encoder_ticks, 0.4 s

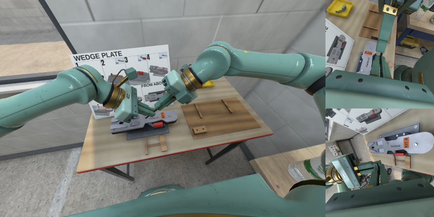R joints 94 50 -84 126 -93 59 -125, 389 -43 187, -1 71 -71, 1 -71 -71, 4. L joints 79 38 -72 125 104 -69 13, 383 -11 165, 1 -71 -71, -100 -1 0, 5. Torso joints 311. Base. Head -10 52. Camera 151 -13 480, 61 -11 -79, -17 -98 0
3113,2616,1094,3483,990,2721,623,4,2942,2480,1231,3473,3235,1262,2193,5,311,0,0,2048,1935,2639

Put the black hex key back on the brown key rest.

3114,2615,1095,3484,990,2722,624,29,2942,2480,1231,3473,3235,1262,2194,0,311,0,0,2048,1936,2637
